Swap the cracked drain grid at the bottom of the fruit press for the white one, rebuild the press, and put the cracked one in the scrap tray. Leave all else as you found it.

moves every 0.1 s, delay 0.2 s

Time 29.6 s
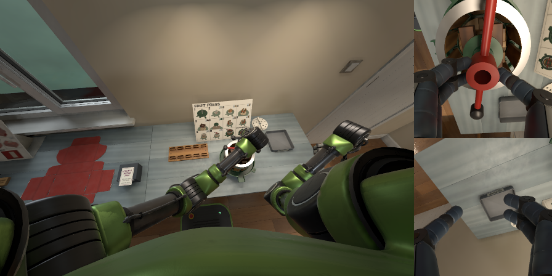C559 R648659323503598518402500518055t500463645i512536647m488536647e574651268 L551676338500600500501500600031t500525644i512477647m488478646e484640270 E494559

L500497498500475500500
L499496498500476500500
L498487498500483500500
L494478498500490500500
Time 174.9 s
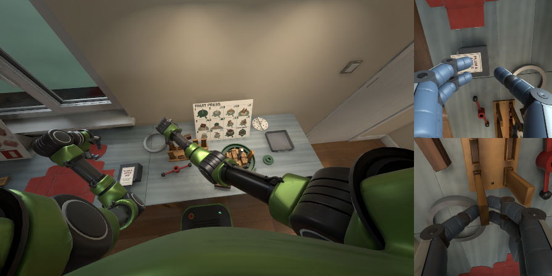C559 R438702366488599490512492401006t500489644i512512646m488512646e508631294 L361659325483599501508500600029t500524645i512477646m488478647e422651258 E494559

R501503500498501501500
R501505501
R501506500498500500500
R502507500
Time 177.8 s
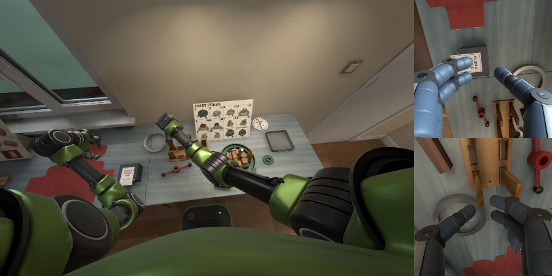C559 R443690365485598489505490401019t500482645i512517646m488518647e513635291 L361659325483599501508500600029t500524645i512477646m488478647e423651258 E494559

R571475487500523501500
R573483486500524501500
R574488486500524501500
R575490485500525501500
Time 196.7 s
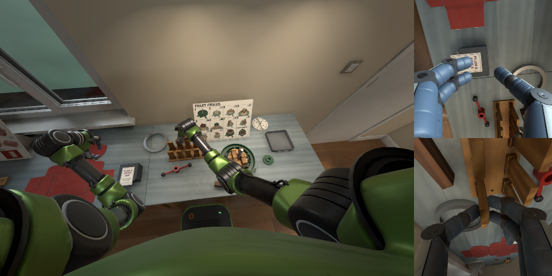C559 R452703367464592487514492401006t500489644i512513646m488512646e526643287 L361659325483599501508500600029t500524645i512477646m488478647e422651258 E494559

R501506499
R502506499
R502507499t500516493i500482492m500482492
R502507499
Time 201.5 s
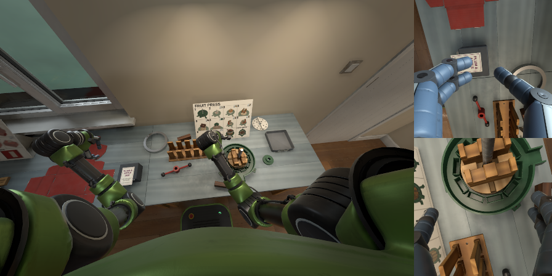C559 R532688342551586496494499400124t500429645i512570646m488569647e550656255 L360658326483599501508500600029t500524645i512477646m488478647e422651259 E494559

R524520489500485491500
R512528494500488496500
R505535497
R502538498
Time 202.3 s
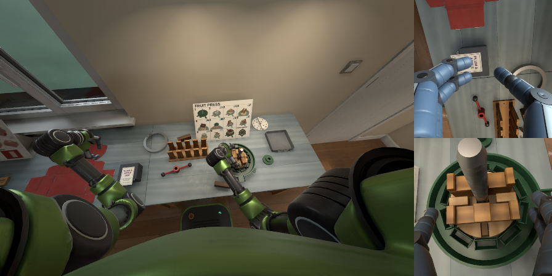C559 R545704338564576507511500401124t500429645i512570646m488569647e557656244 L360659326483599501508500600029t500524645i512477646m488478647e422651259 E494559

hold
hold
R501500499t500504500i500495500m500496500
Rt500505500m500495500
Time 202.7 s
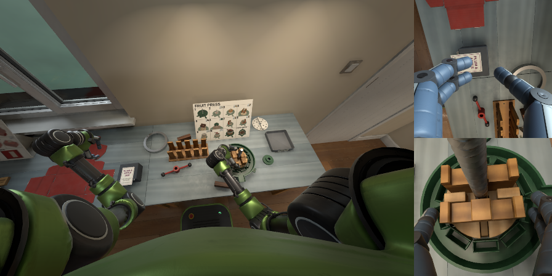C559 R544706338564577507511500401124t500429645i512570646m488569647e557656244 L360658326483599501508500600029t500524645i512477646m488478647e422651259 E494559

R500500499t500505500i500495500m500495500
R500499500500501500500t500505500i500495500m500495500
Rt500505500i500495500m500495500
R500499500t500505500i500495500m500496500
Rt500505500i500495500m500495500
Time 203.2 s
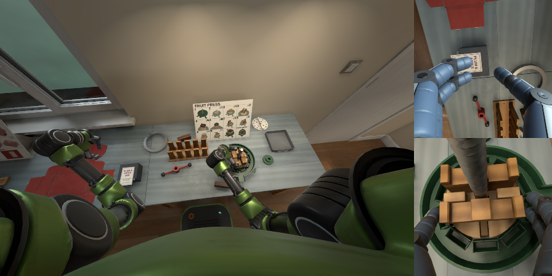C559 R544706338564577507510500401110t500436646i512563647m488563647e557656244 L360658326483599501508500600029t500524645i512477646m488478647e422651259 E494559

Rt500505500i500495500m500495500
Rt500499500i500495500m500495500
Rt500505501i500496501
R501498499t500517501i500489501m500489501
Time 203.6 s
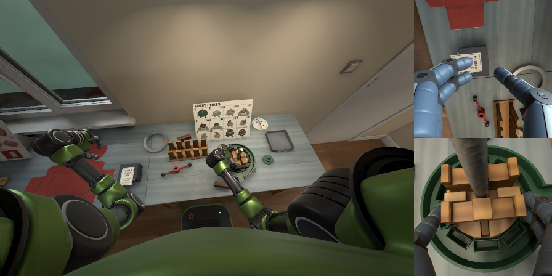C559 R544706338564576506510500400102t500440645i512558646m488558647e557656244 L360658326483599501508500600029t500524645i512477646m488478647e422651259 E494559

R501495499t500530500i500481501m500482501
R499486498t500531499i500478501m500479501
R496477496t500531498i500475500m500475500
R486476488t500530499
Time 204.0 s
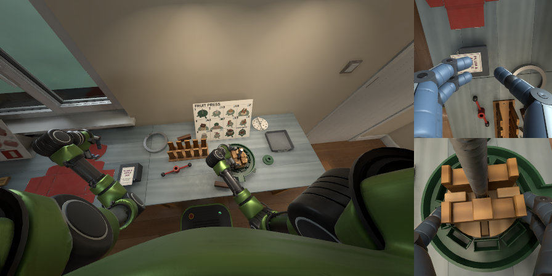C559 R544705338564577506510500400098t500443645i512558647m488558646e557656244 L360658326483599501508500600029t500524645i512477646m488478647e422651259 E494559

R475482478
R463493468
R457503461
R452510458
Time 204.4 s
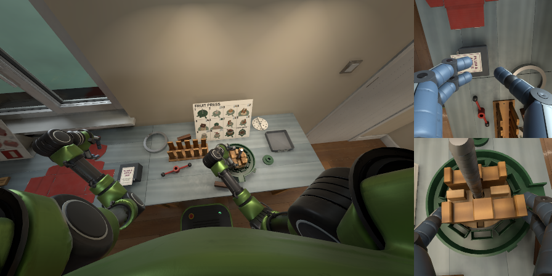C559 R538699333564577507510500401098t500443645i512558647m488558646e558656244 L360658326483599501508500600029t500524645i512477646m488478647e422651259 E494559

R450514457
R448517458
R448520459
R449524459
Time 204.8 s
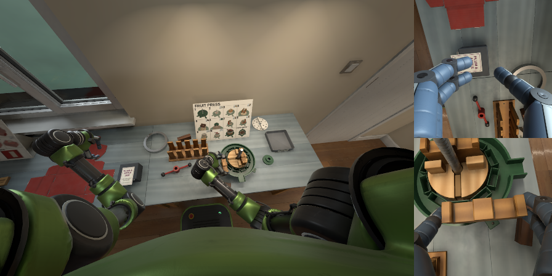C559 R522702320564576507510501401098t500443645i512558647m488558646e557656247 L360658326483599501508500600029t500524645i512477646m488478647e422651259 E494559

R451529460
R456536462
R462542466
R473545475
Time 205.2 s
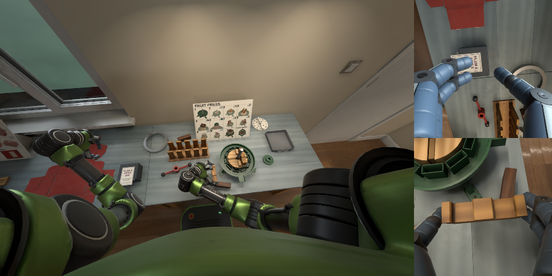C559 R507711308564576507510500401098t500443645i512558647m488558646e550656251 L360658326483599501508500600029t500524645i512477646m488478647e422651259 E494559

R485543484
R494535492
R499526497
R500515499
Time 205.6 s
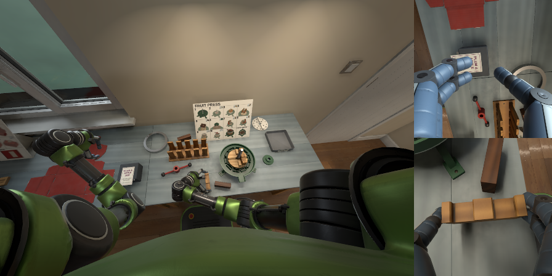C559 R500724302565576507510500401098t500443645i512558647m488558646e543655253 L361659326483599501508500600029t500524645i512477646m488478647e422651259 E494559

hold
hold
hold
hold
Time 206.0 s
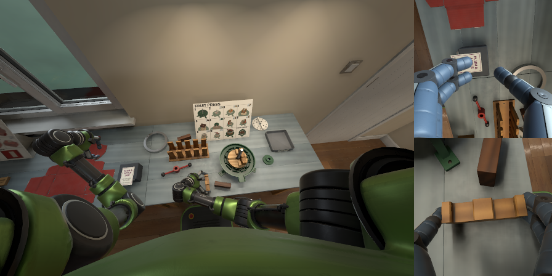C559 R499728302564576506510500401098t500443645i512558647m488558646e542655254 L361659326483599501508500600029t500524645i512477646m488478647e422651259 E494559

Rt500515501i500487501m500487501
R501499499t500501500i500500501m500500501
Rt500498500i500501500m500501500
Rt500497500i500503500m500503500
R501498499t500497500i500503500m500503500
R501494499t500492500i500508500m500508500
R501484499t500488500i500510500m500509500
R501474498t500491500i500507500
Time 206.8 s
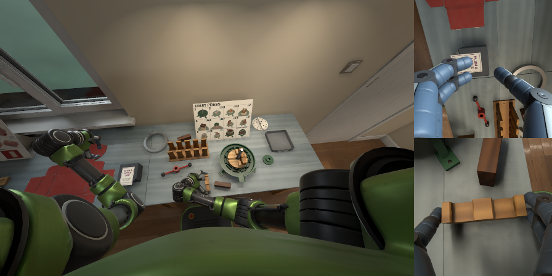C559 R500728302564576506510500401108t500438645i512563647m488563647e542655254 L361659326483599501508500600029t500524645i512477646m488478647e422651259 E494559

R501465499
R503459501500500501500
R512455509500504503500
R523454517500509506500
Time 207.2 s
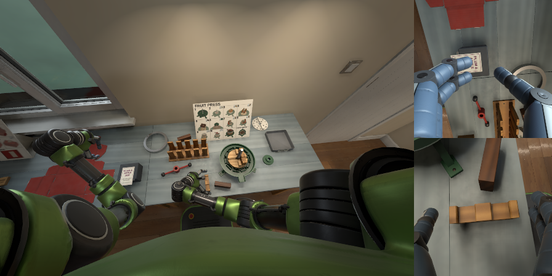C559 R499718302564577507510500401125t500429645i512570647m488570646e545655253 L361658326483599501508500600029t500524645i512477646m488478647e422651259 E494559

R536456526500514509500
R545460532500517512500
R551464535501519513500
R553467536502520513500
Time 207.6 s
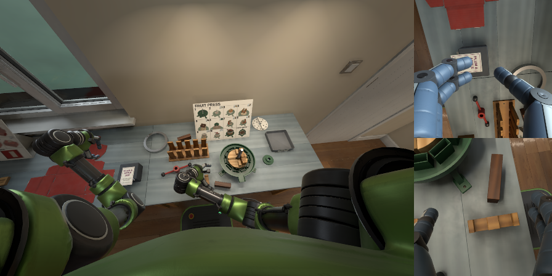C559 R508705309557582499498500400125t500429645i512570647m488570646e552656251 L361659326483599501508500600029t500524645i512477646m488478647e422651259 E494559

R554468536503520513500
R553469536504520513500
R553470535505520513500
R554470535505520513500
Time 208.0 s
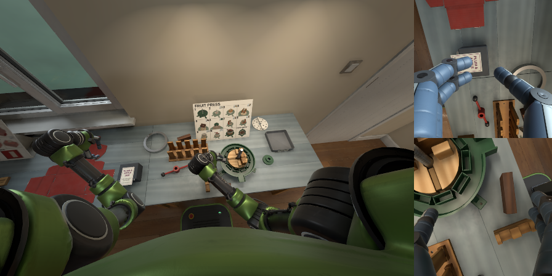C559 R523695320542590489477500403125t500429645i512570647m488570646e556656247 L360658326483599501508500600029t500524645i512477646m488478647e422651259 E494559

R554471535506520513500
R554471536507520512500
R553471535507520512500
R553471535508520511500
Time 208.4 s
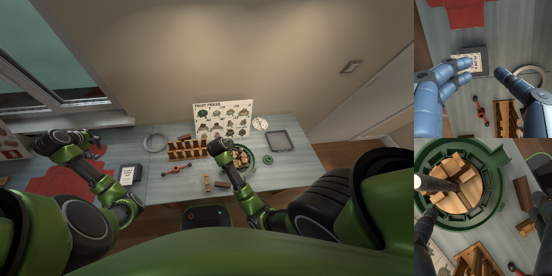C559 R539686331526596487456500410125t500429645i512570647m488570646e554656248 L360658326483599501508500600029t500524645i512477646m488478647e422651259 E494559

R553470535509520511500
R553470536509520511500
R553469536510520510500
R553469536510520510500
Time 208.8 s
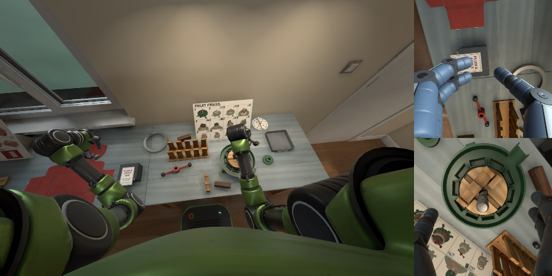C559 R555677342511599491438500422125t500429645i512570647m488570646e553656255 L360658326483599501508500600029t500524645i512477646m488478647e422651259 E494559

R553470535511520509500
R553471534511520509500
R552472534512520508500
R550473532512520507500
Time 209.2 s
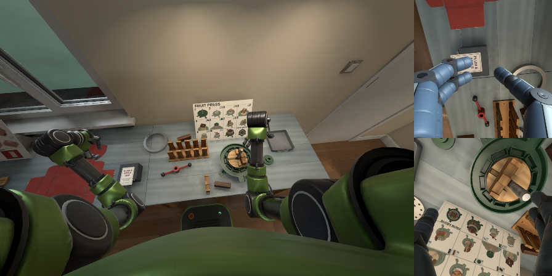C559 R571668353499600501422500437125t500429645i512570647m488570646e554654266 L360658326483599501508500600029t500524645i512477646m488478647e422651259 E494559

R544477528511518506500
R535481522509514504500
R523487514
R512493507503504501500
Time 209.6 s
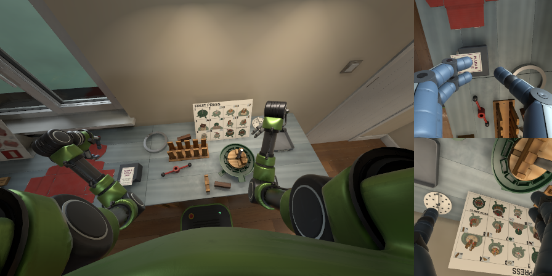C559 R585661363493599513411500454125t500429645i512570647m488570646e559652276 L360658326483599501508500600029t500524645i512477646m488478647e422651259 E494559

hold
hold
hold
R494497507506508506500
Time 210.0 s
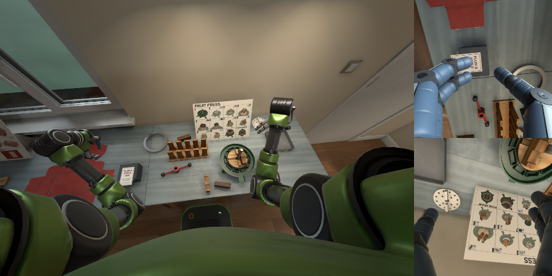C559 R588659365492598516410500457125t500429645i512570647m488570646e560651278 L360658326483599501508500600029t500524645i512477646m488478647e422651259 E494559

R487495516512515513500
R481492525518523520500
R479489531522528524500
R479485533523531527500
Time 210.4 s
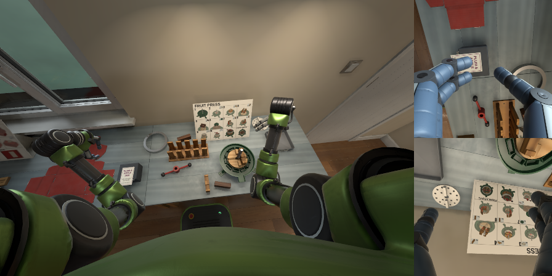C559 R584658369485595526405494468125t500429645i512570647m488570646e560651278 L360658326483599501508500600029t500524645i512477646m488478647e422651259 E494559

R481482533523533528500
R486479531522534529500
R490478530522534530500
R495477528521534530500
